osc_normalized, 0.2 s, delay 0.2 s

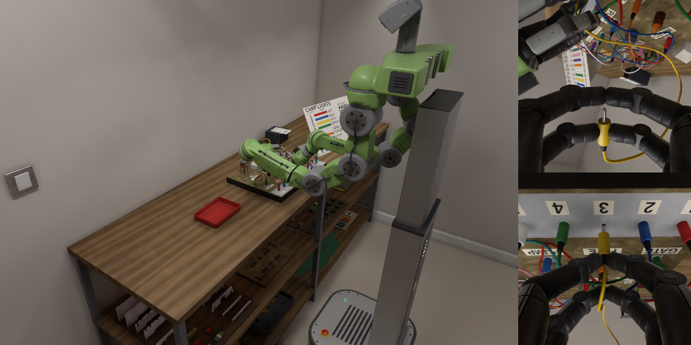R 501 -75 101, 60 0 -80, 0 100 0, 2, tips 18 -9 146, 18 9 146, -18 7 146, -18 -4 146. L 551 -2 212, 15 -89 -42, 90 30 -31, 0, tips 18 6 130, 18 -5 130, -18 -11 128, -18 11 129. Base. Camera -293 1296 921, 51 -72 -47, -82 -58 0

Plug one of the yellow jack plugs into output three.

[0.008, -0.004, -0.030, 0.000, 0.000, 0.000, 1.00, 0.000, 0.000, 0.000, 0.000, 0.000, 0.000, 0.000, 0.000, 0.000, 0.000, 0.000, 0.000, 0.000, 0.000, 0.000, 0.000, 0.000, 0.000, 1.00, 0.000, 0.000, 0.000, 0.000, 0.000, 0.000, 0.000, 0.000, 0.000, 0.000, 0.000, 0.000, 0.000, 0.000, 0.000]
